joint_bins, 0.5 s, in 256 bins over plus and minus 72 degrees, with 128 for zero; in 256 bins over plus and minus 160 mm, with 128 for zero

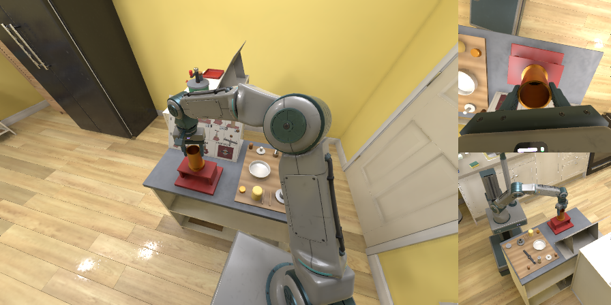R joints -33 36 42 83 -24 70 -125, 336 487 986, 0 0 -100, -39 92 0, 59. Torso joints 455. Camera -3 181 1465, 62 26 -74, 39 -92 0

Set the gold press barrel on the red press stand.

115 123 107 128 141 125 213 111 128
